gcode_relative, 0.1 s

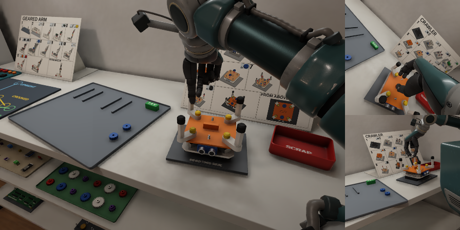R 528 37 161, -1 0 -100, 89 46 -1, 23, tips 15 28 124, 23 65 125, 6 65 125, -10 40 66, -21 39 60. Camera 171 -230 377, 62 59 -53, 68 -73 -1

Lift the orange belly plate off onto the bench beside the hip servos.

G91 G1 X6.2 Y-9.4 Z-7.6 A0.0 B0.0 C0.0 S20.9
M100 (thumb) -0.5 -3.0 1.0
M100 (index) 0.5 1.2 0.5
M100 (middle) 0.0 1.5 0.4
M100 (ring) -0.9 0.1 0.6
